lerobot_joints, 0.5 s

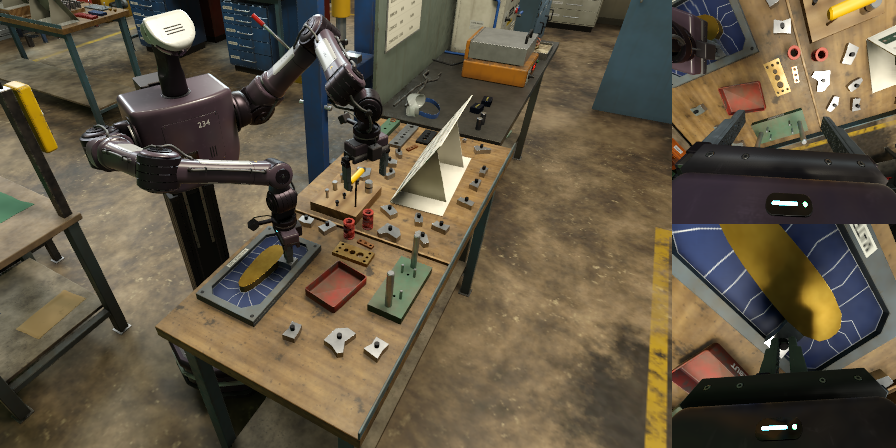R joints 102 -9 -110 81 -70 14 103, 426 113 909, 1 0 -100, -98 21 -1, 12. L joints -31 146 32 87 -78 46 123, 515 325 1150, 0 0 -100, 0 100 0, 110. Torso joints 728. Base. Camera 1314 -316 1826, -64 43 -63, 57 82 -2
{"right_j1.pos": 101.6, "right_j2.pos": -9.3, "right_j3.pos": -110.0, "right_j4.pos": 80.6, "right_j5.pos": -70.1, "right_j6.pos": 14.3, "right_j7.pos": 102.5, "right_grip.pos": 11, "left_j1.pos": -30.7, "left_j2.pos": 146.4, "left_j3.pos": 31.9, "left_j4.pos": 87.0, "left_j5.pos": -77.8, "left_j6.pos": 46.3, "left_j7.pos": 123.4, "left_grip.pos": 100, "t1.pos": 728.1, "forward.pos": 0.0, "left.pos": 0.0, "turn_left.pos": 0.0}

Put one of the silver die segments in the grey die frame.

{"right_j1.pos": 101.2, "right_j2.pos": -9.5, "right_j3.pos": -110.2, "right_j4.pos": 80.5, "right_j5.pos": -69.9, "right_j6.pos": 14.0, "right_j7.pos": 102.7, "right_grip.pos": 0, "left_j1.pos": -30.6, "left_j2.pos": 146.3, "left_j3.pos": 31.9, "left_j4.pos": 87.1, "left_j5.pos": -77.8, "left_j6.pos": 46.3, "left_j7.pos": 123.4, "left_grip.pos": 100, "t1.pos": 728.1, "forward.pos": 0.0, "left.pos": 0.1, "turn_left.pos": 0.0}
